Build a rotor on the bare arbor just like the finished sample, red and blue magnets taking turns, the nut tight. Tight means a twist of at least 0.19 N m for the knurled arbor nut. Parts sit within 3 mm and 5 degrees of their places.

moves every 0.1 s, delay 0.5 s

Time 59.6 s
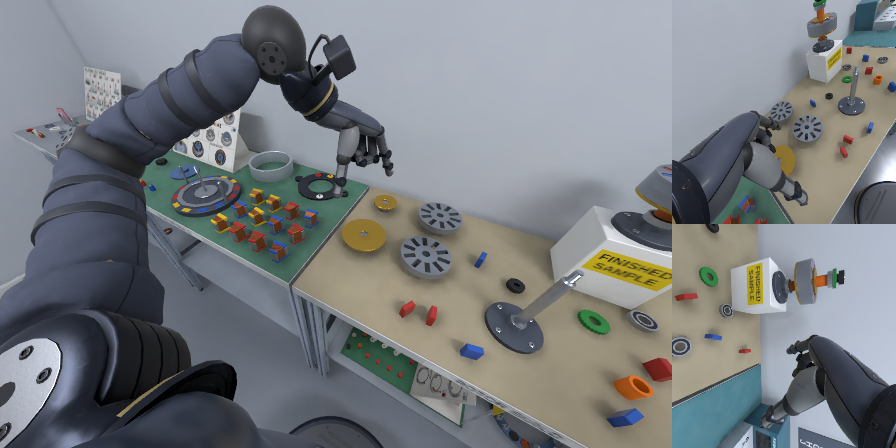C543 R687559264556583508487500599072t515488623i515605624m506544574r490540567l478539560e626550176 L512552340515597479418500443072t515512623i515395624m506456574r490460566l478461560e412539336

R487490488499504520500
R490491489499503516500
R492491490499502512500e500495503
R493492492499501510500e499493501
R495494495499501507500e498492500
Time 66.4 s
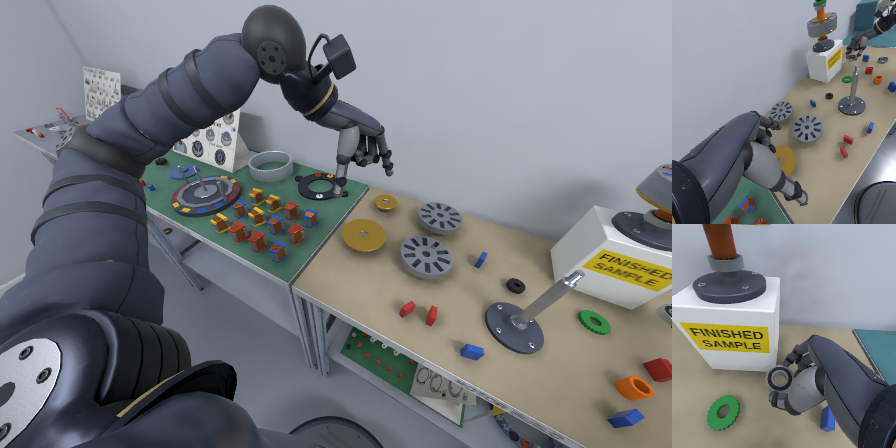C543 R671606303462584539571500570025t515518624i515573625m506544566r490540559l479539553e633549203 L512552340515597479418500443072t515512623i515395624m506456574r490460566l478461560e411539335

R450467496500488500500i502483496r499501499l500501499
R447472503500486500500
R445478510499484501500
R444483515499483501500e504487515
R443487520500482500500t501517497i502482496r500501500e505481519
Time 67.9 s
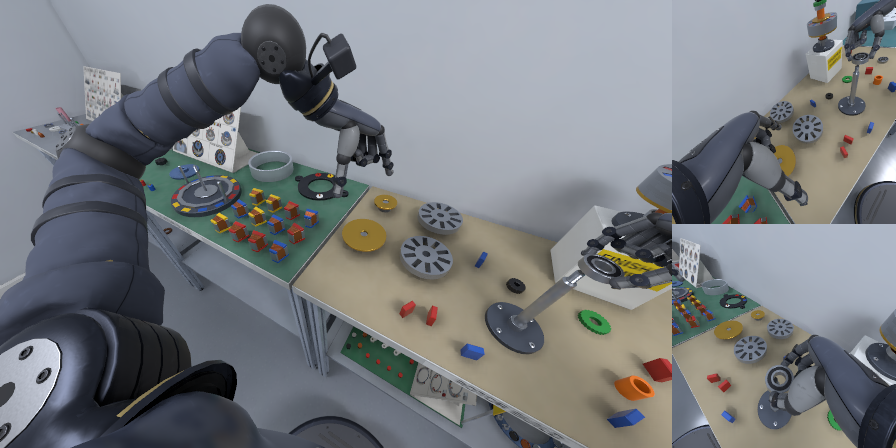C543 R600568307446584503506501600026t515518625i516573626m506545563r490543556l478542551e632536200 L512552340515597479418500443072t515512623i515395624m506456574r490460566l478461560e412539335

R501502500
R501505499
R500508499
R500510499
R500512500
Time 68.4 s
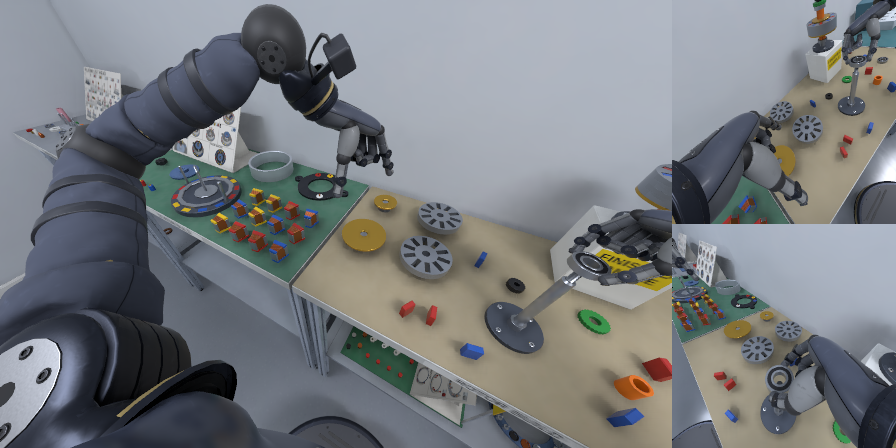C543 R599569308445584500500500600026t515518625i516573626m506545563r490543556l478542551e632536204 L512552340515597479418500443072t515512623i515395624m506456574r490460566l478461560e412539336

R500514500
R500515499e500500499
R500515499
R500518500500500499500
R500525500
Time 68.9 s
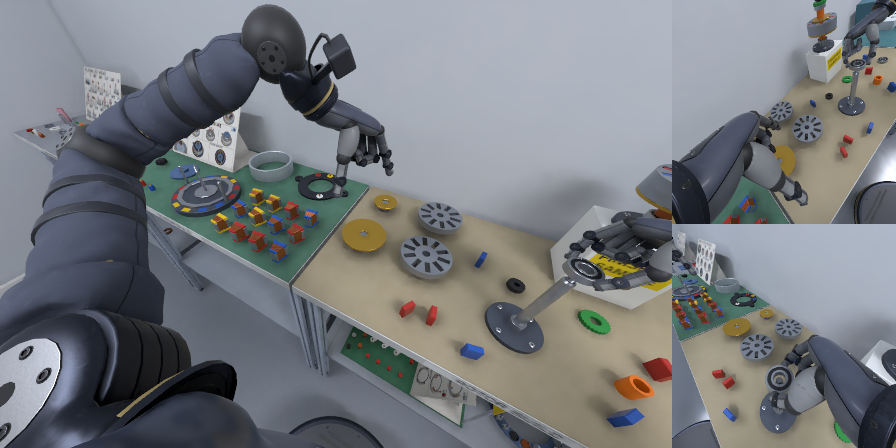C543 R599573308445584500501500600026t515518625i516573626m506545563r490543556l478542551e632537204 L512552340515597479418500443072t515512623i515395624m506456574r490460566l478461560e412539336

R500530500
R501534500
R501537500
R500539499
R500538499e501509506
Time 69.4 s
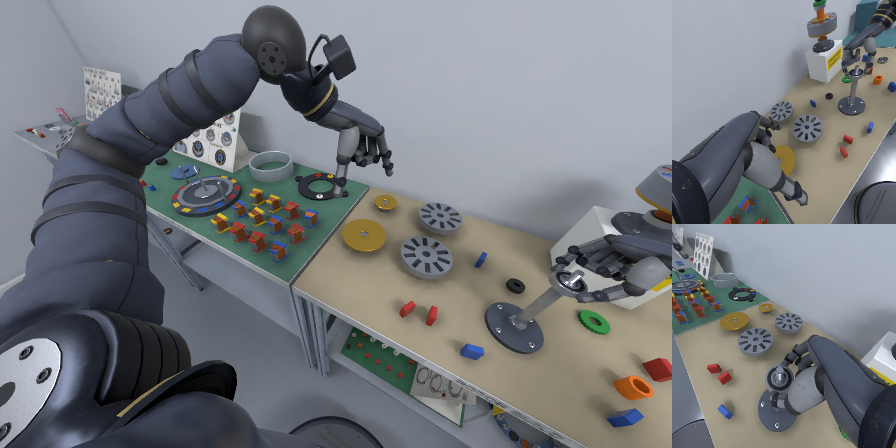C543 R599582308446584500500500600026t515518625i516573626m506545563r490543556l478542551e632539204 L512552340515597479418500443072t515512623i515395624m506456574r490460566l478461560e412539336

R500536500e501507507
R500531500t502517497i501483496
R500526499
R500516499
R500507500
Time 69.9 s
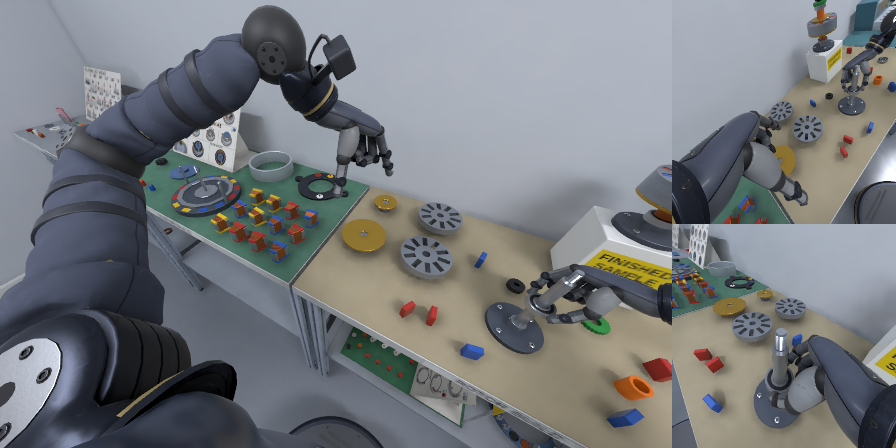C543 R599603307446584500500500600026t515518624i516573626m506545563r490543556l478542551e633545206 L512552340515597479418500443072t515512623i515395624m506456574r490460566l478461560e412539335

hold
hold
hold
Rt500508499i501492499
R500498499t500501500i500500501
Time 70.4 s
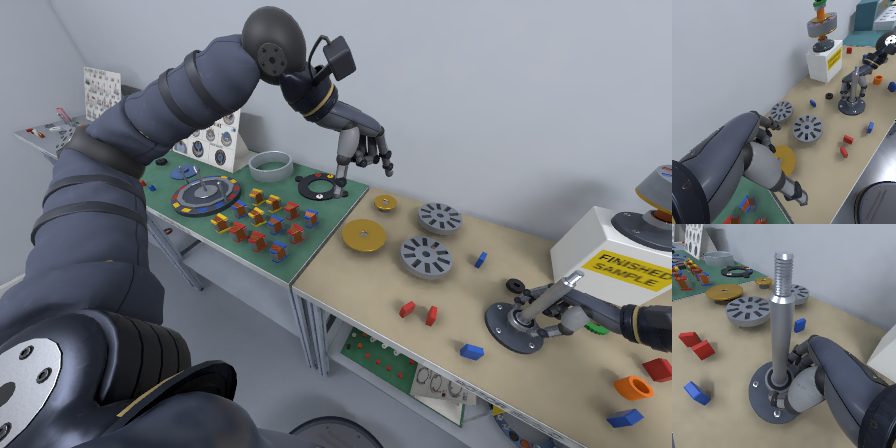C543 R599616307446584500501500600026t516518625i515573625m506545563r490543556l478542551e634550209 L512553340515597479418500443072t515512623i515395624m506456574r490460566l478461560e412539335

R500497499t500498500i500502500
R501496499t500497500i500502500
R505489498500499501500t500496500i500503499
R512483494500497502500t500493500i500508500m500499503r500499502l500499501
R526482483500495503500t500492500i501511500m500499507r500499504l501498505
R539486473500493503500i501508500m500498507l500499504
R546493467500492502500i500504500m500499507r500499506l501498504e497502482
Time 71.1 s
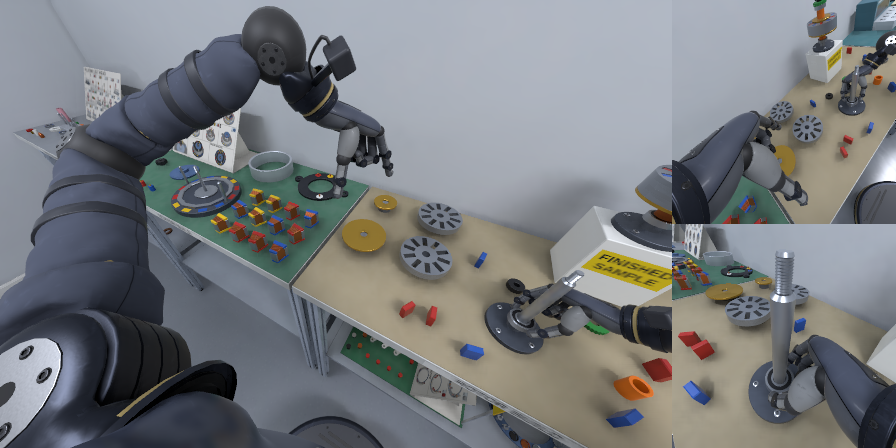C543 R599616307446584500501500600028t516517625i515575626m506545563r490543556l478542551e634550209 L512552340515597479418500443072t515512623i515395624m506456574r490460566l478461560e411539335

R547500464499491500500m500500505l500499504e498500486
R546505463500491499500r500499505l501499504e498502489
R542509465500491498500t499500500m500501502r500499503
R533510471500492498500r500500502
R523508479500493498500m500500501r500500501l500500501
